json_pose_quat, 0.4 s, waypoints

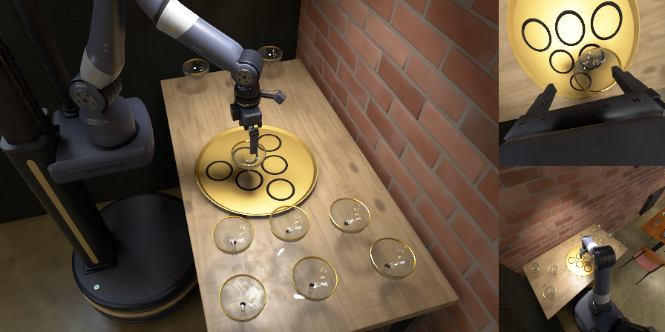R 447 -202 166, 0 1 -100, -1 -100 -1, 110. Base. Camera 243 -945 888, 18 65 -74, 96 -27 -1
{"arm": {"position": [0.447, -0.202, 0.166], "rotation": [0.004, -1.000, 0.005, 0.001], "gripper": 0.110}, "base": [0.000, 0.000, 0.000]}

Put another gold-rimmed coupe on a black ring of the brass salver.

{"arm": {"position": [0.483, -0.059, 0.179]}}
